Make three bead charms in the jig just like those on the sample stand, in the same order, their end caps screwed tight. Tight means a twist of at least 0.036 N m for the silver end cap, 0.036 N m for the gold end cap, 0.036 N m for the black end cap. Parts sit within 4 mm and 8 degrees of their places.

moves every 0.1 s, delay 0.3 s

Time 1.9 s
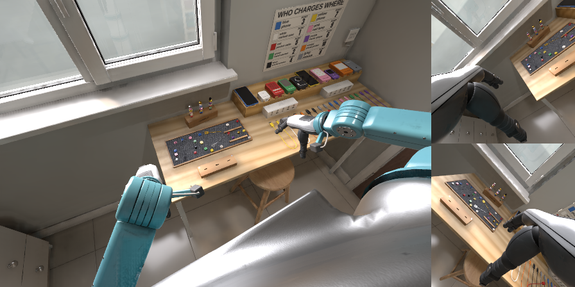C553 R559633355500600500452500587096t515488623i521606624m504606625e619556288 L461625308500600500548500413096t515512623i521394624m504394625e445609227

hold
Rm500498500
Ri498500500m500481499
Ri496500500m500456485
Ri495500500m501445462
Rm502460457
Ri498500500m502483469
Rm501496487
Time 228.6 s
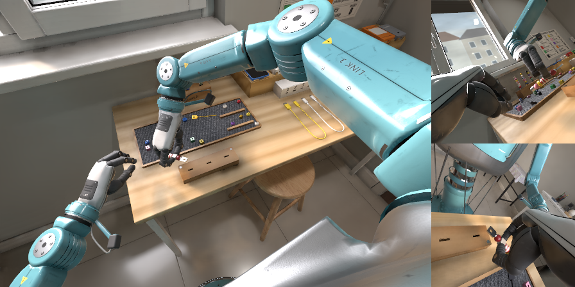C553 R473618327502600493459495409002t518534606i519557608m506545563e538540333 L445616320532559575500579438002t515462624i521445625m504444625e414602200

R502495500510502512500
R503496500510502512500
R503495500510503512500
R503495499510503512500
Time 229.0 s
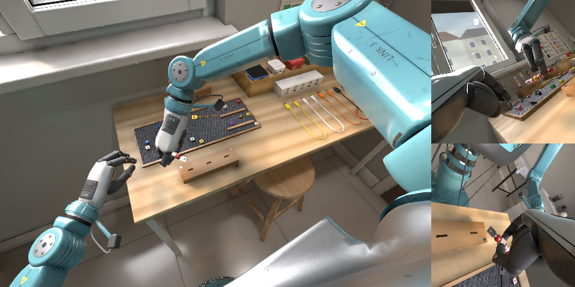C553 R473615327488599506457500410002t518534606i519557608m506545563e548534335 L446616320532559575500579438002t515462624i521445625m504444625e414602200

R503496499510503511500
R503497499510504511500
R503496499510504512500
R503496498510504512500
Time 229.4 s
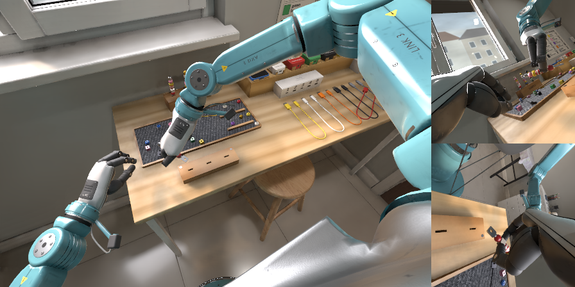C553 R473613328471593521453506412002t518534606i519557608m506545563e558531335 L446616320532559575500579438002t515462624i521445625m504444625e414602200

R503497498509504512500
R503497498508504512500t499504499e489475496
R503497499508504511500e499490498 Le499499500
R504498500509505509500e509505500
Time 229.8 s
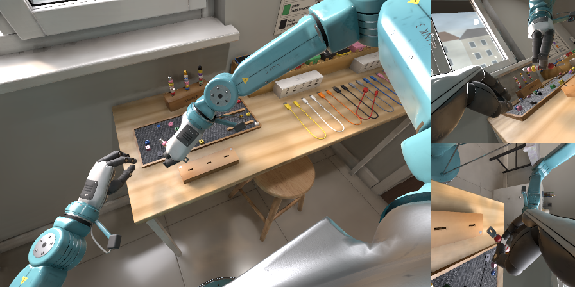C553 R474611328457582538446511416002t518534606i519557608m506545563e562525334 L446616320532559575500579438002t515462624i521445625m504444625e414602200

R505501499509505509500 Le497501501
R504499499509505510500e513516501
R504500497509505511500e516523502
R504499498510506511500e518526500 Le499500500
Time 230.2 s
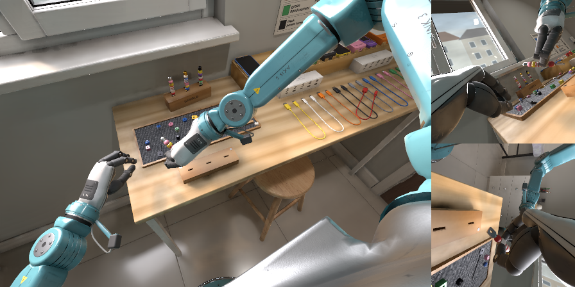C553 R475610328448569550439511421002t517534606i519557608m506545563e562521333 L445616321532559575500578438002t515462624i521445625m504444625e414602201

R505501497510506511500e517531499
R504500497510506511500e517533497
R504503496509507511500e516537496
R504503497509507511500e514537494
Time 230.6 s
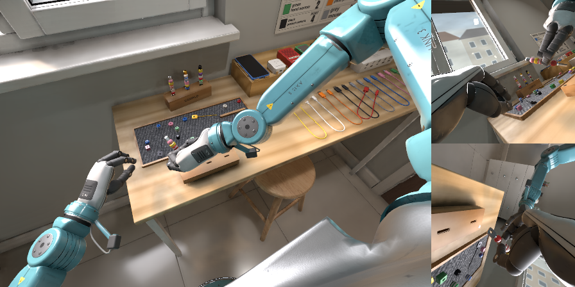C553 R476608327443553563432512428001t517534606i519557608m506545563e568528333 L446615320531559574500578438002t515462624i521445625m504444625e413601200

R505503497510507511500e513537493
R505502497510506511500e511536491
R504503496510507510500e508535490
R504503496510507510500e506535488
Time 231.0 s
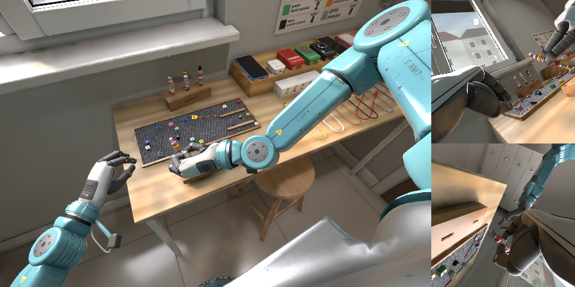C553 R478609327443535574423510437001t517534606i519557608m506545563e574543332 L445616321531559575500579438002t515462624i521445625m504444625e414602200

R505503496510507510500e504534487
R504504496510507510500
R503503496510507509500
R503503496509506508500
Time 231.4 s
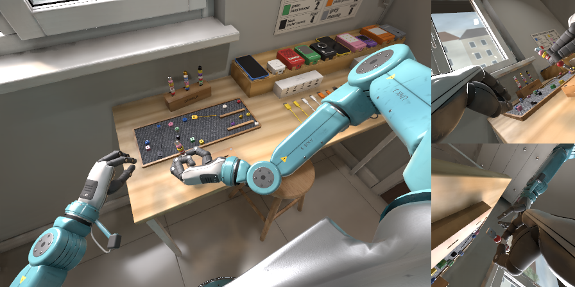C553 R480609325447516583416506446001t517534606i519557608m506545563e578558328 L445616320531559575500579438002t515462624i521445625m504444625e414602200

R503503497507505506500
R502503498505503504500
R501502499503502503500
R500501499
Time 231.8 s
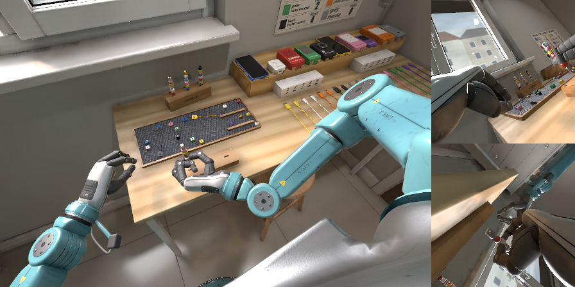C553 R482610324455497589411502455001t517534606i519557608m506545563e576568324 L446616320532559575500579438002t515462624i521445625m504444625e414602200

hold
hold
hold
R500501500500501501500
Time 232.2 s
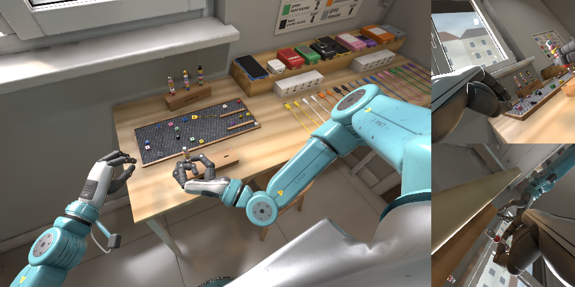C553 R483610324458491590409500458001t517534606i519557608m506545563e575572323 L445616320531559575500579438002t515462624i521445625m504444625e414602200

R501502500499501502500t502504498
R501503500499501502500
R501504500500501503500
R500504499500501503500
R500504499499501502500
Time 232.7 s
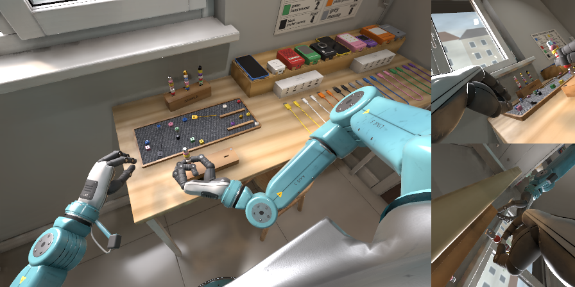C553 R483611324459491591409498459001t517534606i519557608m506545563e575573322 L445616320531559575500579438002t515462624i521445625m504444625e414602200

R500502500
R500501501
hold
hold
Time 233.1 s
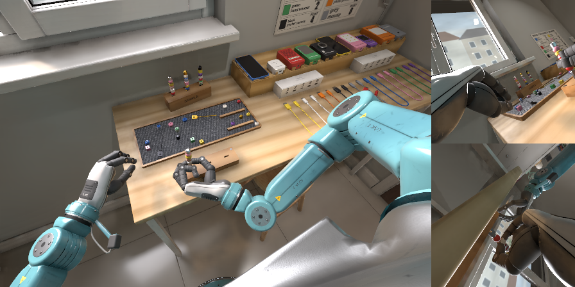C553 R483612323461490591408495460001t518534606i519557608m506545563e574575321 L446616320532559575500579438002t515462624i521445625m504444625e414602200

hold
R501500501
R502500501
R502500500
R502500500
R501501500
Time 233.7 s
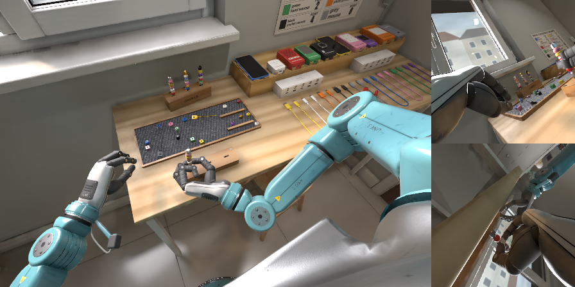C553 R483613324461490592408495460001t518534606i519557608m506545563e574575321 L445616320531559575500579438002t515462624i521445625m504444625e414602200

R500502499
hold
hold
R500501500
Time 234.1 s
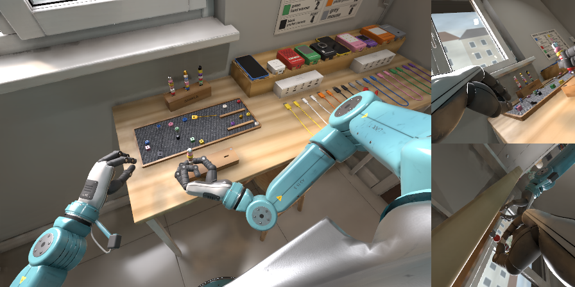C553 R484613324461490592408495460001t518534606i519557608m506545563e575574321 L445616320532559575500579438002t515462624i521445625m504444625e414602200

hold
hold
hold
R500500501
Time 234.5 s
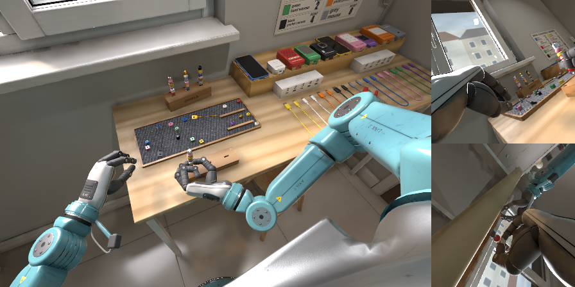C553 R484613324461490592408495460001t518534606i519557608m506545563e574575321 L446616320531559575500579438002t515462624i521445625m504444625e414602200

hold
R499500502
hold
hold
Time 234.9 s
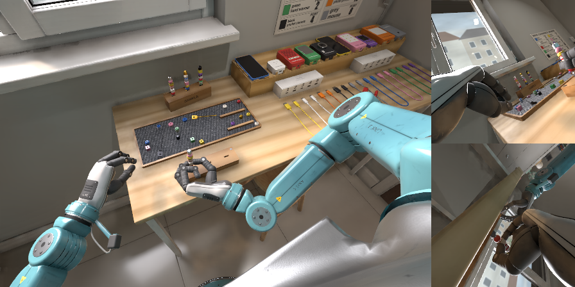C553 R484613324461490592408495460001t518534606i519557608m506545563e574575321 L445616320531559575500579438002t515462624i521445625m504444625e414602201

R500500501
hold
R500501501
hold
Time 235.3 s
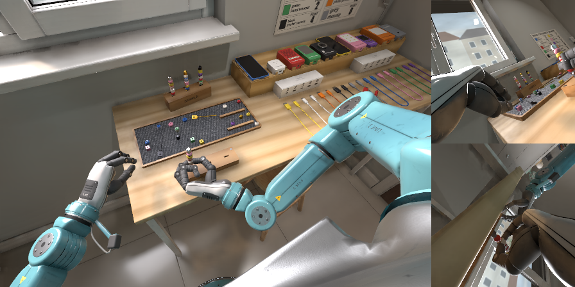C553 R484613324461490592408495460001t518534606i519557608m506545563e574575321 L446616320532559575500579438002t515462624i521445625m504444625e414602200

hold
hold
R499501500
hold
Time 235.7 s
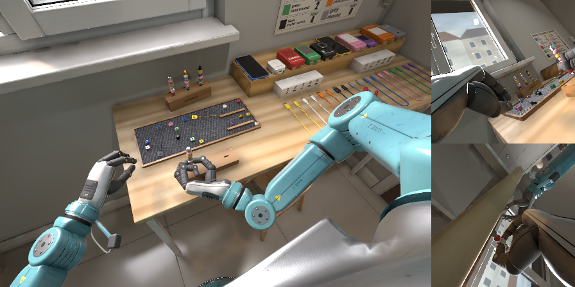C553 R483613325461490592408495460001t518534606i519557608m506545563e574575321 L445616320531559575500579438002t515462624i521445625m504444625e414602201

R498501500
hold
R499501500
R499501499
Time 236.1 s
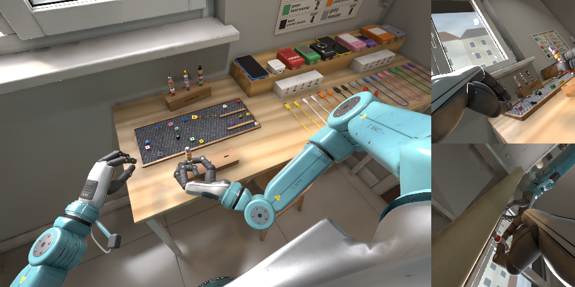C553 R483613325461490592408495460001t518534606i519557608m506545563e574575321 L445616320531559575500579438002t515462624i521445625m504444625e414602201

hold
R498501499
R498501499
Rt501503499
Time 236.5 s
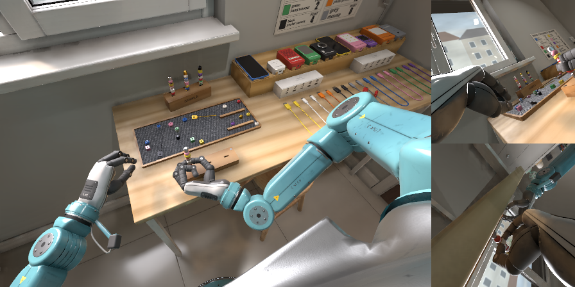C553 R482613324461490591408495460001t518534606i519557608m506545563e573575321 L445616320531559575500579438002t515462624i521445625m504444625e414602201

R500501499
hold
hold
hold
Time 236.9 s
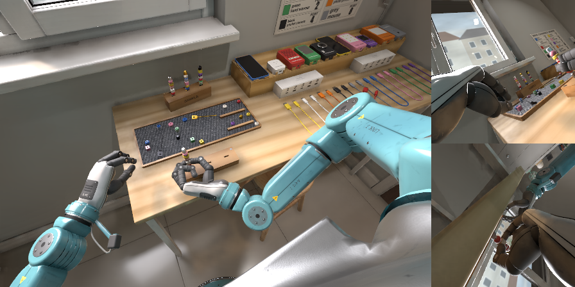C553 R482613324461490592408495460002t517534606i519557608m506545563e573575321 L445616320531559575500579438002t515462624i521445625m504444625e414602201

hold
R499502500
hold
R500502499
R501502499
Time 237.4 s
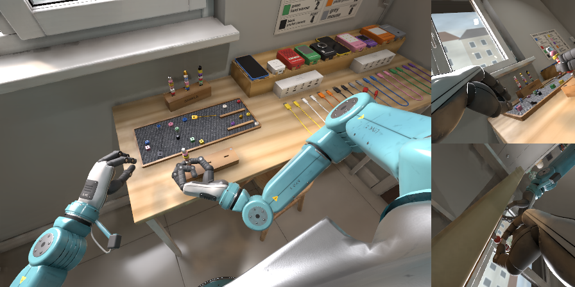C553 R482613324461490592408495460002t517534606i519557608m506545563e573575321 L445616320531559575500579438002t515462624i521445625m504444625e414602201

R502502499
R502503499
hold
hold
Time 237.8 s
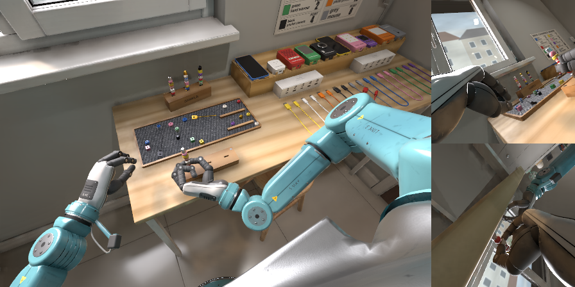C553 R482614324461490592408495460002t517534606i519557608m506545563e573575321 L445616320531559575500579438002t515462624i521445625m504444625e414602201

hold
hold
R500501499
R500500499
hold
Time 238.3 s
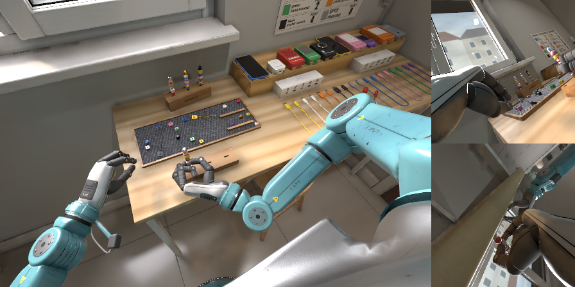C553 R482614324461490592408495460002t517534606i519557608m506545563e573576321 L445616320531559575500579438002t515462624i521445625m504444625e414602201

R500500500
R500500501
hold
R499500501
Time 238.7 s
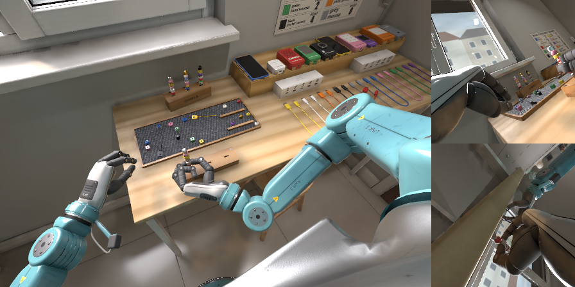C553 R482614324461490592408495460002t517534606i519557608m506545563e573576321 L446616320532559575500579438002t515462624i521445625m504444625e414602201

hold
R499500500
R499500500
hold
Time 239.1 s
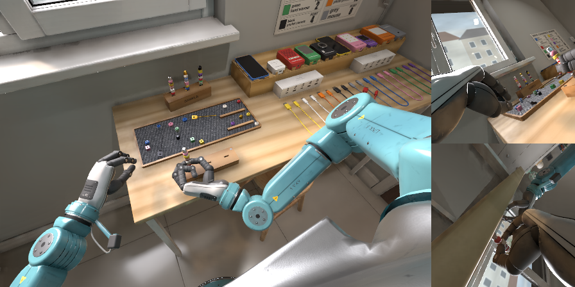C553 R482614324461490592408495460002t517534606i519557608m506545563e573575321 L445616320531559575500579438002t515462624i521445625m504444625e414602201

hold
hold
hold
R500499500
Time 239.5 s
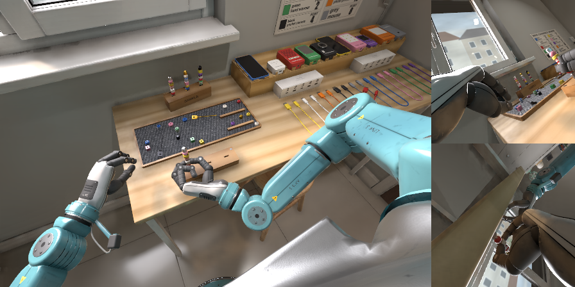C553 R482614324461490592408495460002t518534606i519556608m506545563e573575321 L445616320531559575500579438002t515462624i521445625m504444625e414602201

R501499501
hold
R501500501
hold
R501500501
hold
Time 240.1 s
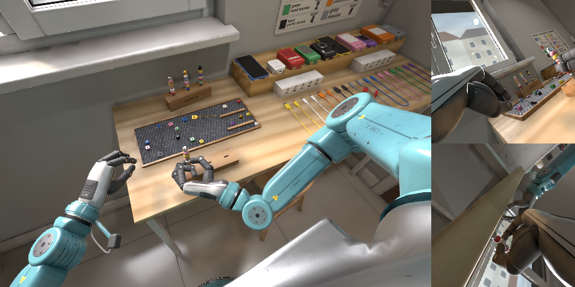C553 R482613324461490591408495460002t518534606i519556608m506545563e573575321 L445616320531559575500579438002t515462624i521445625m504444625e414602200

hold
hold
R501500500
R502500500
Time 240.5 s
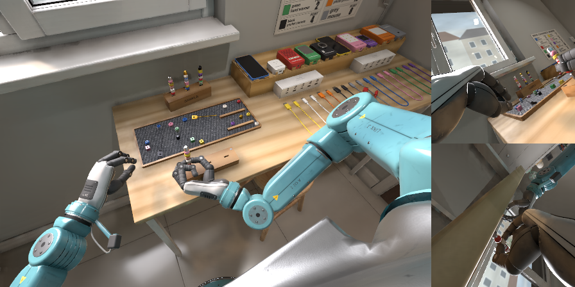C553 R482613325461490592408495460002t518534606i519556608m506545563e573575321 L445616320531559575500579438002t515462624i521445625m504444625e414602200

R502500500
R502500500t500504498
hold
hold
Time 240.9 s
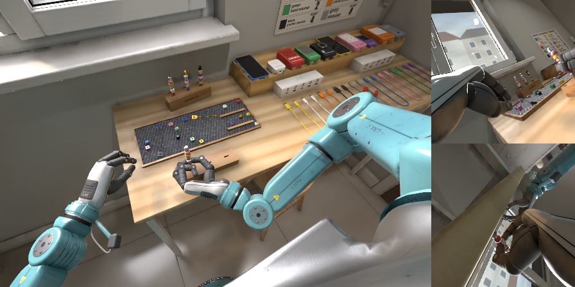C553 R482613325461490592408495460002t518534606i519556608m506545563e574575321 L445616320532559575500579438002t515462624i521445625m504444625e414602200

hold
hold
hold
R500501500
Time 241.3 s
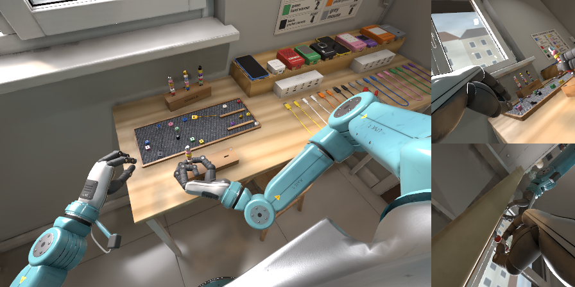C553 R483613325461490592408495460002t518534606i519556608m506545563e574575321 L445616320531559575500579438002t515462624i521445625m504444625e414602200

hold
R500501500
R500501500
hold
R500501500
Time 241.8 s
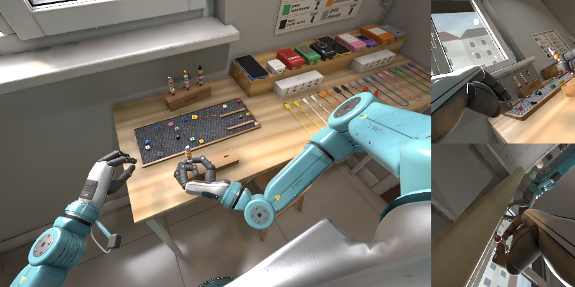C553 R483614325461490592408495460002t518534606i519556608m506545563e574575321 L445616320532559575500579438002t515462624i521445625m504444625e414602200

hold
R499501501
hold
R499501500
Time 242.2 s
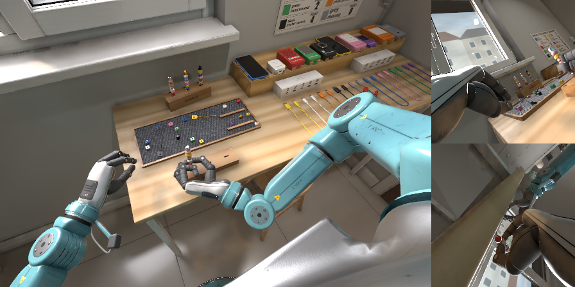C553 R483614325461490592408495460002t518534606i519556608m506545563e574575321 L445616320531559575500579438002t515462624i521445625m504444625e414602201

hold
R500502500
hold
hold
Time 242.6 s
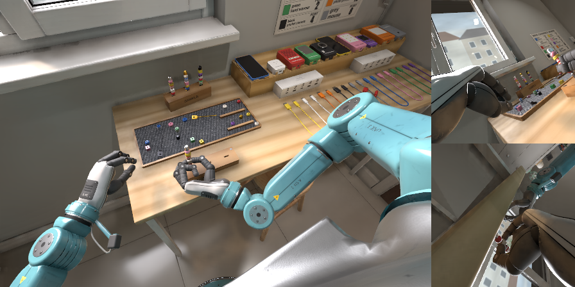C553 R483614325461490591408495460002t517534606i519556608m506545563e574575321 L445616320531559575500579438002t515462624i521445625m504444625e414602201

hold
R500501499
hold
hold
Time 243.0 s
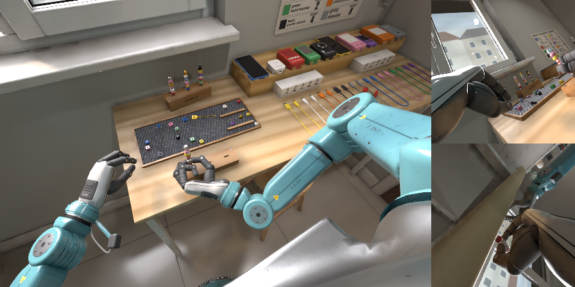C553 R483614325461490592408495460002t517534606i519557608m506545563e574575321 L445616320531559575500579438002t515462624i521445625m504444625e414602201

R499501500
hold
R499500499
hold
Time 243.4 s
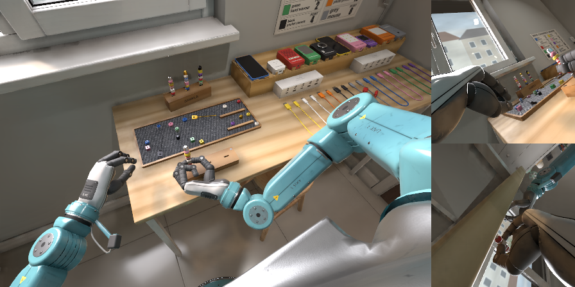C553 R483614325461490592408495460002t517534606i519557608m506545563e574575321 L445616320532559575500579438002t515462624i521445625m504444625e414602201

R499501498
R499501499
R499501499
hold
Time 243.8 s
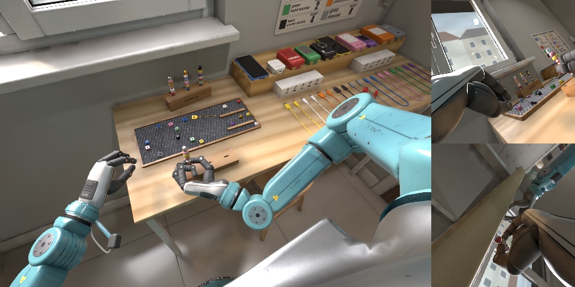C553 R482614325461490591408495460002t517534606i519557608m506545563e573575321 L445616320532559575500579438002t515462624i521445625m504444625e414602201

hold
hold
hold
R501501500
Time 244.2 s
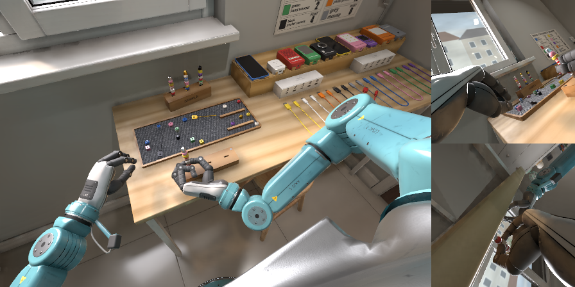C553 R482614324461490591408495460002t517534606i519557608m506545563e573576321 L445616320531559575500579438002t515462624i521445625m504444625e414602201

R502501499
R503501499
R502500499
R501499499
R500498500
R500497500
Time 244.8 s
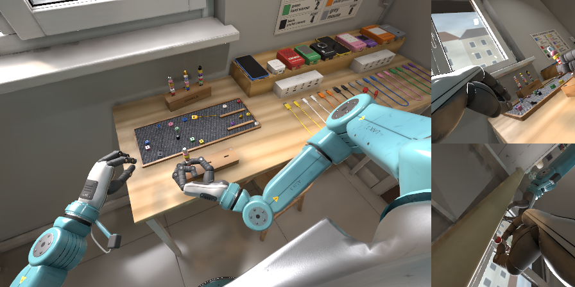C553 R482614324461490591408495460002t517534606i519557608m506545563e573576321 L445616320531559575500579438002t515462624i521445625m504444625e414602201

R500497500501502500500
R500498500501503500500
R500500500500504500500e494503500
R500500500500504500500
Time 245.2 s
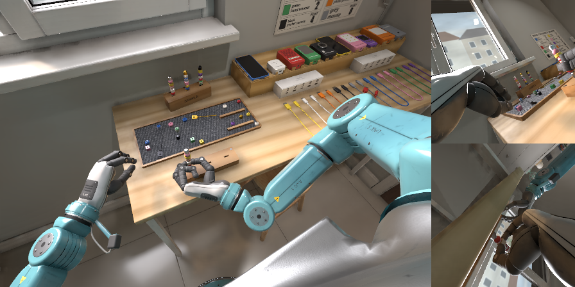C553 R483613324461490591408495460002t518534606i519557608m506545563e574575321 L446616320532559575500579438002t515462624i521445625m504444625e414602200

R499500500500504500500
R499500500500503500500
R500500501500502501500
R501501500
